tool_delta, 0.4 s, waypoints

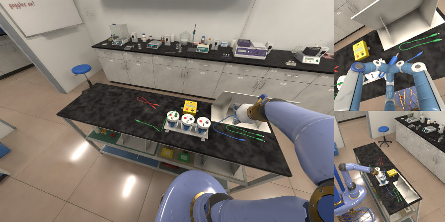R 373 447 386, 16 78 60, 36 52 -78, 1, tips 0 -10 133, 5 3 130, -7 6 133. Base. Head 15 47. Camera 703, 0 73 68, 100 0 0

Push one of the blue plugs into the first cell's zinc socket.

R469486519505501556499t500507495i494497495m510492491 B500500500 E500500
